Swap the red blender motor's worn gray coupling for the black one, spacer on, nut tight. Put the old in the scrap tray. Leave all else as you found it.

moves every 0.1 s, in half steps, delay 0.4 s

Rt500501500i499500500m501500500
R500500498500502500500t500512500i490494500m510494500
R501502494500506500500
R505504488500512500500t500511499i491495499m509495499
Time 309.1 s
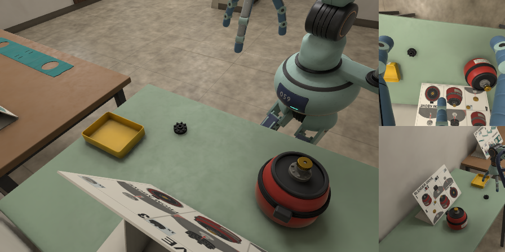C545 R534558386500600500556500417142t500418647i571541647m429541647e602485439

R507504483500516500500t500507499i491495499m509495499
R506504479500520500500t500506500i490495500m510495500
R506504475500524500500t500505500i490494500m510494500
R507506469500528500500t500506500i489494500m511494500
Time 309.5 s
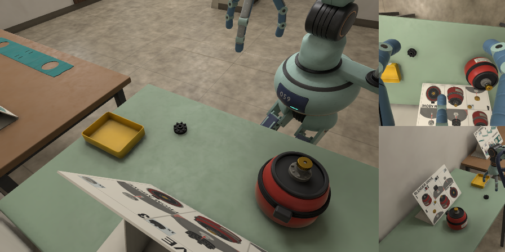C545 R535558385500600500553500415125t500429647i561535647m439535647e602485439

R511508465500532500500t500507500i490494500m510494500
R513508463500536500500t500508500i490494500m510494500
R512508461498536500500t500508500i490494500m510494500
R512508461498536500500t500508500i490494500m510494500
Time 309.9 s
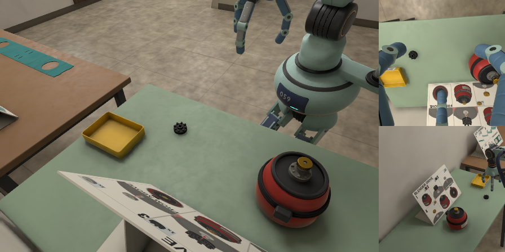C545 R536559380500600500539500408104t500436647i551530647m449530647e601485438

R510508461500536500500t500509500i490494500m510494500
R510510461500536500500t500509500i496497500m504497500
R510510461498536500500t500512500i496498500m504498500
R513508463498536500500t500512500i498499500m502499500
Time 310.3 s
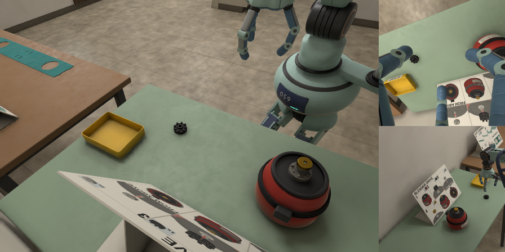C545 R539561372500600500512500401080t500446646i539523647m461523647e598486435

R513508463498536498500t500505499i490495498m510495498
R511508463500536498500t500518495i474485489m526485489
R511510463500536500500t500507499i492495498m508495498
R511508463498536500500t500500501i507504502m493504502
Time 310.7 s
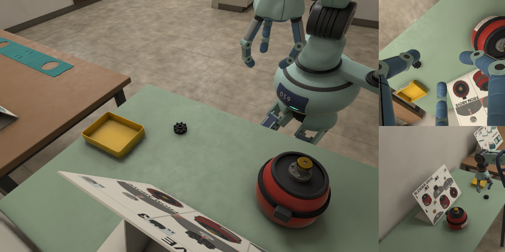C545 R541563363499600500485500401061t500458647i532519647m468519647e596487430

R513508463498536500500
R513508463500538500500
R512508461500536500500i505503501m495503501
R512508461500536500500
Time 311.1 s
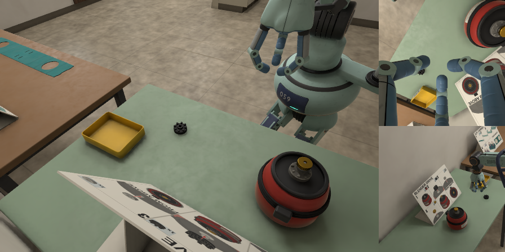C545 R544564355500600500458500409028t500472644i516510642m484510642e593489425

R513510463500536500500
R511508463498536500500
R511508463498536500500
R511508463498536500500
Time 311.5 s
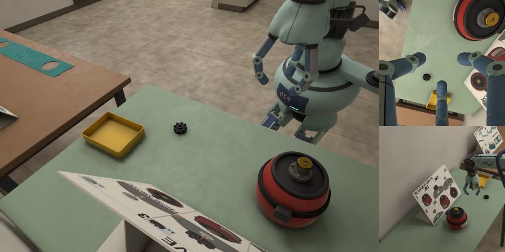C545 R546566346500600500434500425053t500465646i530517646m470517646e592491420

R511510463500536500500
R513510463500536500500
R512508461500536500500
R511508465498532500500
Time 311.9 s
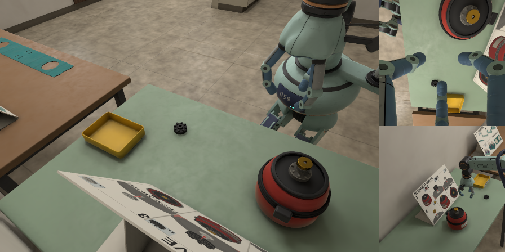C545 R549568338500600500416500446054t500465646i531518647m469518647e590494414

R509508469498530500500
R508506473500524500500
R508504477500520500500
R507504483500516500500
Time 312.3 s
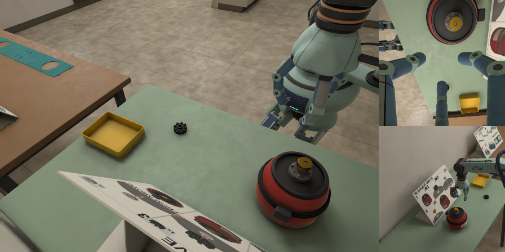C545 R551570329500600501404500471054t500465646i531518647m469518647e589498408

R503502490498512500500
R501502494498508500500
hold
hold
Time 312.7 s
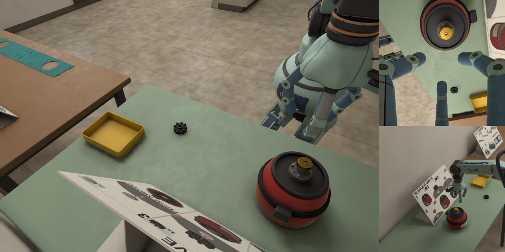C545 R553571324500600501401500488054t500465646i531518647m469518647e589501403

hold
R500500500500504500500
R500502498500508500500
R500506498500512500500
R500506498500518500500
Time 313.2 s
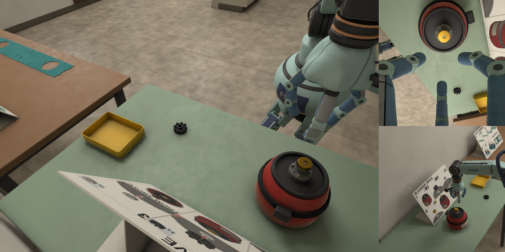C545 R553571323500600500400500493054t500465646i531518647m469518647e589501402

R502506498500522500500
R502508498500526500500
R502510498500532500500
R502512496500536500500
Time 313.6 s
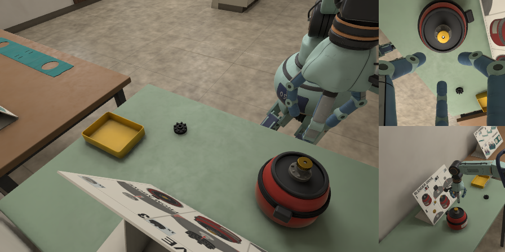C545 R553572322500600500400500499054t500465646i531518647m469518647e589502402

R502512496500536500500
R502512496500536500500
R502512496500538500500
R500512496500536500500
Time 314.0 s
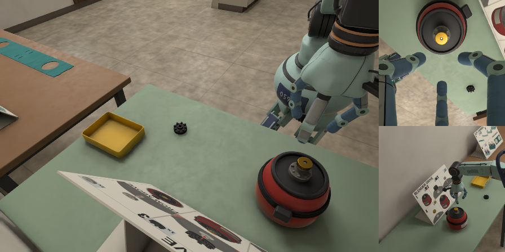C545 R554574322500600500402500519054t500465646i531518647m469518647e588502401

R499514494500536500500
R501514494500538500500
R502512496500538500500
R502510496500536500500
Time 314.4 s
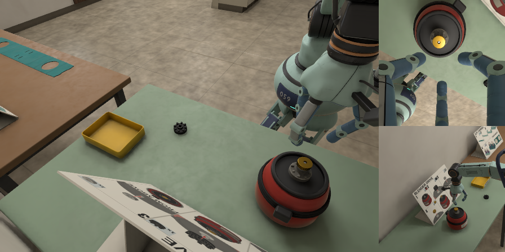C545 R554576321500600500411500546054t500465646i531518647m469518647e588503400

R502512496498536500500
R502512496498536500500
R502510496500536500500
R502512496500536500500
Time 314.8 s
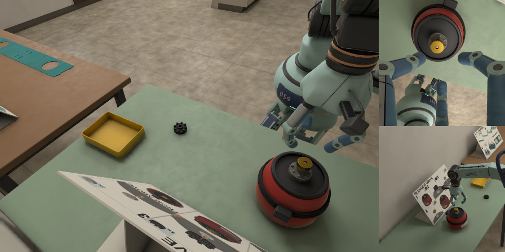C545 R554579320500600501428500569054t500465646i531518647m469518647e588504399

R502512496500538500500
R502512496500538500500
R502512496500536500500
R500512496500536500500
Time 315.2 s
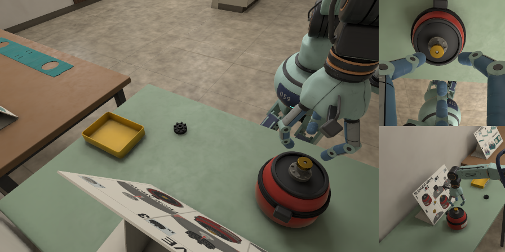C545 R554582319500600500450500586054t500465646i531518647m469518647e588505398

R500512496500532500500
R502510496500528500500
R502508498500524500500
R500506498500520500500
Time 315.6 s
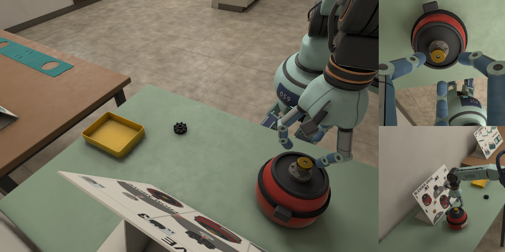C545 R555585318500600500476500597054t500465646i531518647m469518647e587505397

R500504500500514500500
R500502500500510500500
R500502500
R500502500500502500500
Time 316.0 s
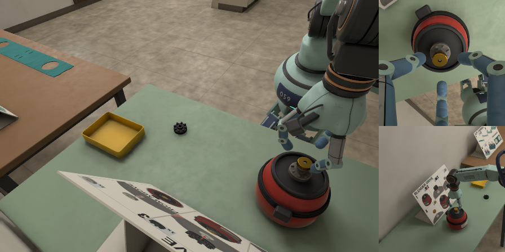C545 R555587317500600500500500600054t500465646i531518647m469518647e587506396

R500500500
hold
R500500500t500504500i496497500m504498500
R500506500
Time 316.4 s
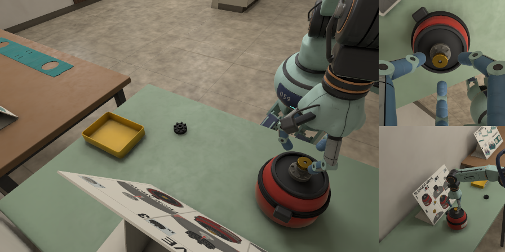C545 R555587317500600500507500600054t500465646i531518647m469518647e587506396

R502510498t500504500i496498500m504497500
R502516498t500504500i496498500m504497500
R502520500t500505499i493497498m506496498
R502522500t500503500i498499500m502499500
R502522498t500507498i490494497m510495497
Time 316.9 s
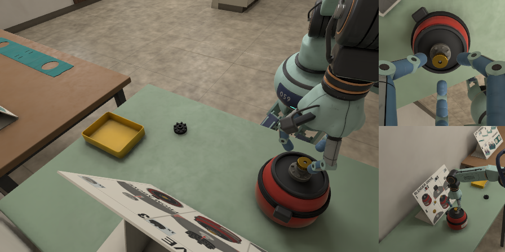C545 R555588317500600500507500600048t500468646i528516647m472516647e587507395

R502518498t500499501i501500501m499501501
R502514498t500499501i502501501
R500506500
hold
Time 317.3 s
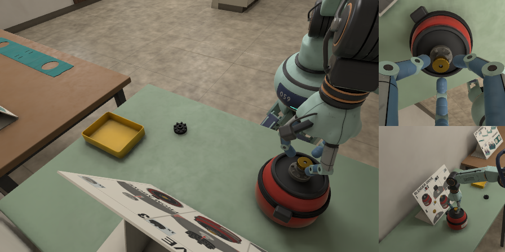C545 R555592317500600500507500600038t500472646i523513646m477513646e587507395

Rt500505500i496498500m504498500
hold
Rt500505500
Rt500505500i496497500m504497500
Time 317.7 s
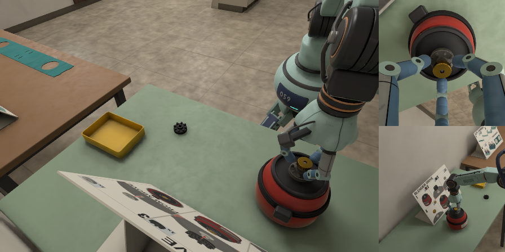C545 R555595317500600500507500600038t500473647i523513646m477514646e587508394

Rt500505500i496498500m504498500
Rt500505500i496498500m504498500
Rt500501500i496498500m499500500
Rt500505497i494496497m506496497
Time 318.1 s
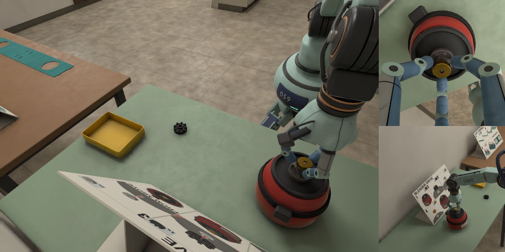C545 R555595317500600500507500600030t500477647i520512646m480512646e587508394

Rt500513493i484491491m517490491
Rt500516492i481489489m521488489
hold
Ri483490490m519489489
hold
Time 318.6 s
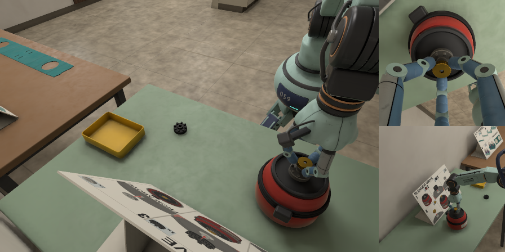C545 R555595317500600500507500600024t500481647i517510647m481511647e587508394

Ri482491490
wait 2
R500500500500494500500
R502500500500488500500
R502500500500480500500
R502500500500474500500
R502500502500472500500i482492490
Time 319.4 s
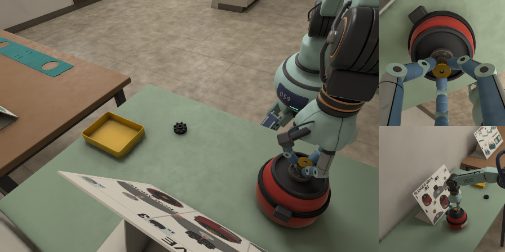C545 R555595317500600500506500600022t500482646i516509646m482510646e587508394

R502498502500472500500t500515493i481491489m520489489
R502498502500474500500t500518492i478490487m523487487
R502500502500474500500t500520490i476488484m525486484
R500500502500478500500t500521489i475487483m526485483
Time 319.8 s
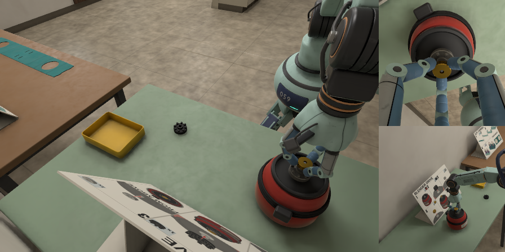C545 R555595316500600500490500600022t500482646i516509646m482510646e587508394

R500500502500484500500t500520489
hold
hold
R500498502500490500500i474489484m526486483
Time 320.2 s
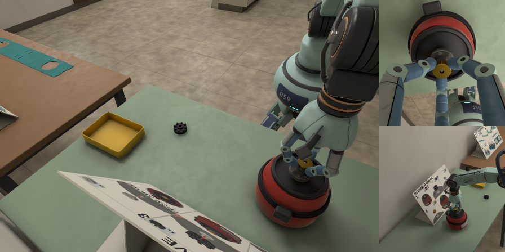C545 R556595316500600500471500596021t500482646i516508646m483510646e587508394

R500498500500478500500
R500500500500464500500
R502498500500454500500t500517491i477490486m524488486
R502498502500442500500t500513494i482493490m519491490
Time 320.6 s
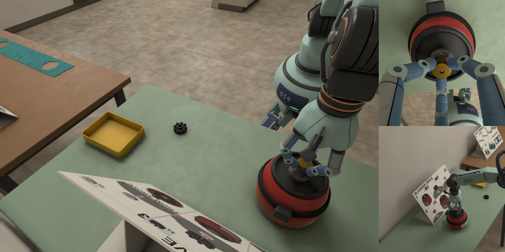C545 R555595316500600500463500593021t500482646i516508646m482509646e587508394

R500500502500430500500m520490490
R500500500500418500500t500515493i480492489m521490488
R500498500500406500500t500517492i478490487m523488487
R500500500500402500500t500519490i476488485m526487484
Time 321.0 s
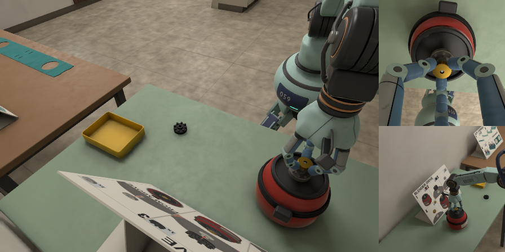C545 R556595316500600500439500579021t500482646i516509646m482510646e587508394

R500500502500402500500t500520490i475487484m527486483
R500500502500402500500
R500500502500400500500
R500500502500402500500
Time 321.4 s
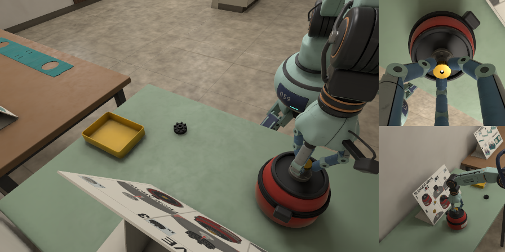C545 R556595316500600500403500525021t500482646i516509646m482510646e587508394

R500500500500402500500
R500500500500402500500t500519490i474488484
R500500500500402500500
R500500500500402500500
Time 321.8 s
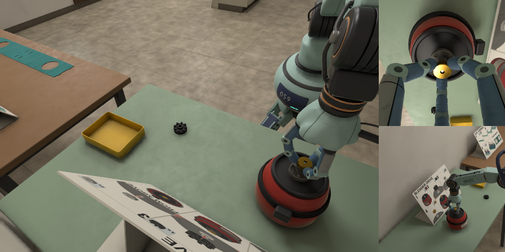C545 R556595317500600500412500453021t500483646i516509646m482510646e587508394

R500500500500402500500
R500500500500402500500
R500500498500402500500
R500500498500402500500
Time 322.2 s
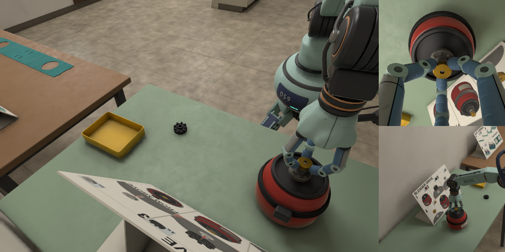C545 R556595317500600500467500405021t500483646i516509646m482510646e587508394

R500500498500402500500i474489484m528487483
R500500498500400500500
R500500498500400500500
R500500498500402500500
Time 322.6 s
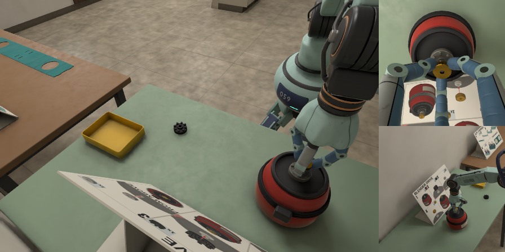C545 R556595317500600500540500408021t500483646i516509646m482510646e587508395

R502500498500402500500
R502500498500402500500
R502498498500404500500
R502498500500412500500
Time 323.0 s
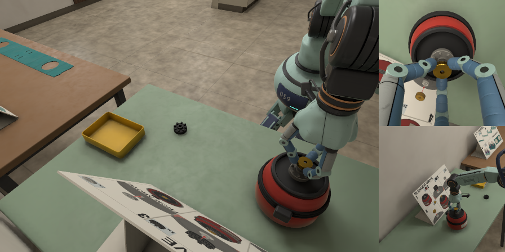C545 R555595317500600500592500461021t500483646i516509646m482510646e587508395

R502500500500424500500
R502500500500436500500
R502498500500448500500
R502500500500460500500
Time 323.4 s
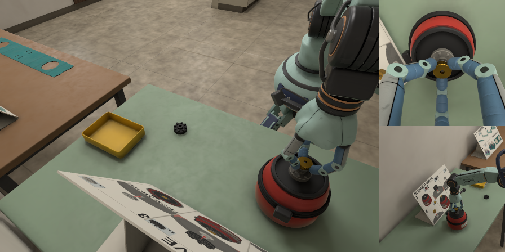C545 R555595317500600500595500532021t500483646i516509646m482510646e587508394

R502500502500472500500i473490484
R502500502500486500500
hold
hold
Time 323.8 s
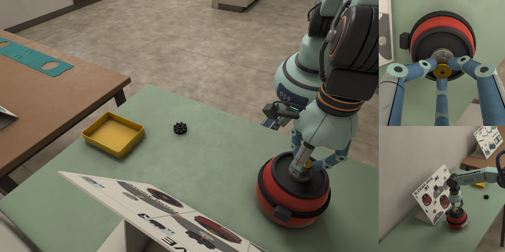C545 R555595317500600500569500572021t500483646i516509646m482510646e587508394

Rt500514493i480491489m522490488
Rt500505498i493497497m508496497
Rt500499500i501500500m499500500
Rt500497500i503501500m497501500
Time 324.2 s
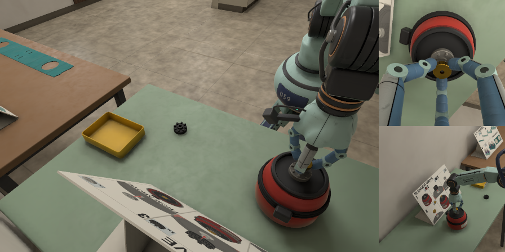C545 R555595317500600500564500577021t500483646i515510646m482510646e587508394

Rt500496500i504503500m496502500
Rt500493500i506504500m494504500
Rt500492500m496503500
Rt500495500m499501500
Rt500499500
R500500498500510500500
R502498498500520500500
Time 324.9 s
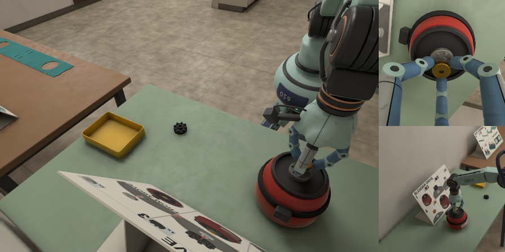C545 R555595317500600500564500577031t500477647i520512646m478512647e587508394

R502500498500532500500
R500500500500544500500
R500500500500556500500
R500500500500566500500
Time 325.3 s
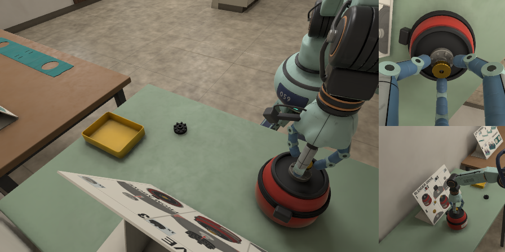C545 R555595317500600500567500574038t500473647i523514646m477513647e587508394

R500500500500578500500
R500500500500586500500
R500500500500592500500
R500500500500594500500
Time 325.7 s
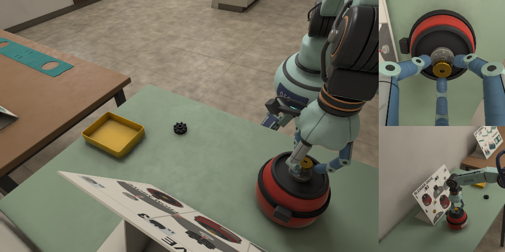C545 R556595317500600500587500549037t500473647i523514646m477513646e587508394

R500500500500592500500
R500500500500592500500
R500500500500592500500
R500500500500592498500
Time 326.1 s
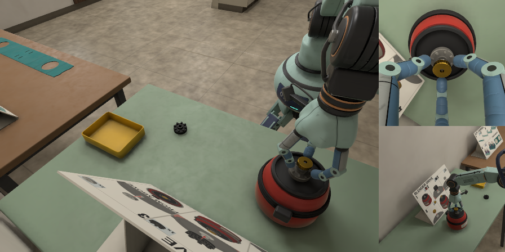C545 R556595317500600500598500479037t500473647i523514646m477513646e587508394

R500500500500592498500
R500500500500592500500
R500500500500584500500
R500500500500574500500
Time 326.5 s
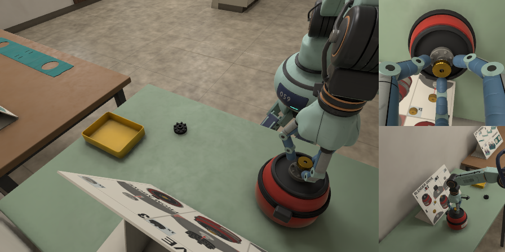C545 R556595317499600500567500426037t500473647i523514646m477513646e587508394

R500500500500560500500
R500500500500548500500
R500500500500536500500
R500500500500526500500
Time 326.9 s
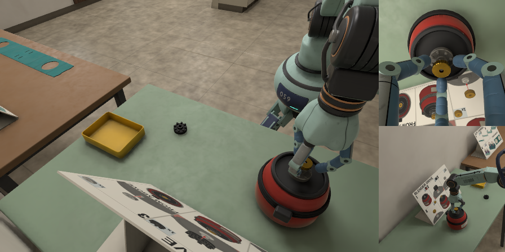C545 R556595317500600500506500400037t500473647i523514646m477513646e587508394

hold
R500500500500504500500
hold
hold
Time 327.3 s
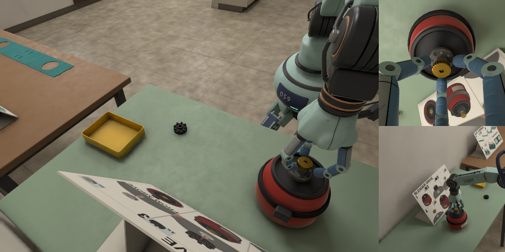C545 R556595317500600500468500405037t500473647i523514646m477513646e587508394

R500500500500508500500
R500500500500520500500
R500500500500532500500
R498500500500544500500
